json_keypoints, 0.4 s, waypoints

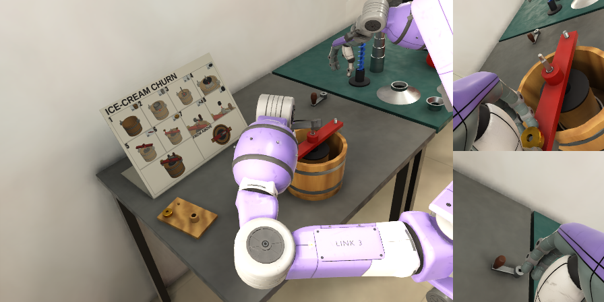R 661 -269 961, 0 0 -100, 97 -26 0, 47, tips 15 16 124, 24 77 125, 7 78 125, -10 40 66. L 518 143 943, 0 0 -100, -68 73 0, 19, tips 16 -30 123, 24 -65 125, 6 -63 124, -10 -44 55. Base. Camera -19 678 1557, 66 -44 -61, -64 -76 -14
{"right": {"points": [661.0, -269.3, 1080.8, 628.5, -260.6, 960.9, 693.0, -277.9, 960.7], "thumb": [15.1, 15.7, 124.1], "index": [24.1, 77.1, 125.0], "middle": [6.6, 77.8, 125.2], "ring": [-10.2, 40.1, 66.0]}, "left": {"points": [517.3, 142.7, 1062.6, 504.4, 157.1, 942.6, 531.1, 128.4, 942.7], "thumb": [15.5, -29.8, 123.4], "index": [23.5, -64.8, 124.6], "middle": [5.5, -63.3, 123.6], "ring": [-10.1, -43.6, 55.5]}, "base": [0.0, 0.0, 0.000]}

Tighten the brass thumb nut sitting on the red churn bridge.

{"right": {"points": [661.2, -269.5, 1080.7, 628.7, -260.7, 960.8, 693.2, -278.1, 960.7], "thumb": [15.2, 15.8, 124.1], "index": [24.1, 76.7, 124.9], "middle": [6.6, 77.9, 125.2], "ring": [-10.2, 40.1, 66.1]}, "left": {"points": [518.1, 141.9, 1062.6, 513.2, 153.1, 942.6, 522.0, 130.2, 942.6], "thumb": [17.3, -55.8, 113.3], "index": [21.2, -52.1, 120.5], "middle": [5.5, -53.6, 119.7], "ring": [-10.1, -43.7, 55.5]}, "base": [0.2, 0.0, 0.000]}
